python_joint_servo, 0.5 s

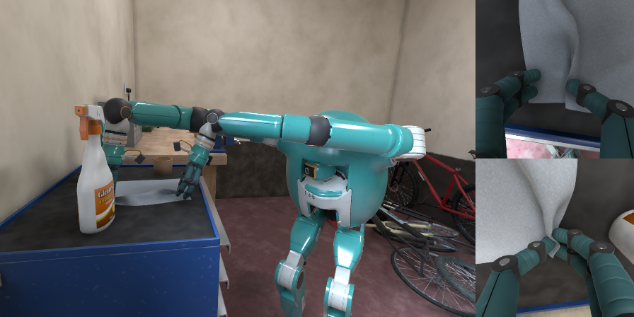R joints 118 65 -78 40 95 -85 -45, 703 -435 19, 17 -1 -99, 68 73 10, 0, tips 0 -8 146, 12 5 147, -12 5 147. L joints 139 -11 -77 30 -96 71 -57, 535 -325 20, 35 -24 -90, -64 -77 -4, 33, tips 0 24 145, 12 -24 146, -12 -29 145. Torso joints 317. Camera 1120 220 289, -84 -50 -20, -52 85 5
right.servo_j([2.065, 1.140, -1.370, 0.692, 1.664, -1.492, -0.791])
right.gripper.move(0.000)
right.move_thumb(0.000, -0.008, 0.146)
right.move_index(0.012, 0.005, 0.147)
right.move_middle(-0.012, 0.005, 0.147)
left.servo_j([2.418, -0.190, -1.350, 0.525, -1.669, 1.243, -1.002])
left.gripper.move(0.033)
left.move_thumb(0.000, 0.024, 0.145)
left.move_index(0.012, -0.024, 0.146)
left.move_middle(-0.012, -0.029, 0.145)
torso.move(0.317)

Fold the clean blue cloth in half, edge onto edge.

right.servo_j([2.062, 1.133, -1.371, 0.680, 1.664, -1.489, -0.797])
right.move_thumb(0.000, 0.002, 0.142)
right.move_index(0.012, -0.004, 0.143)
right.move_middle(-0.012, -0.003, 0.144)
left.servo_j([2.426, -0.243, -1.362, 0.443, -1.673, 1.249, -1.038])
left.gripper.move(0.034)
left.move_thumb(0.000, 0.025, 0.145)
left.move_middle(-0.012, -0.029, 0.146)
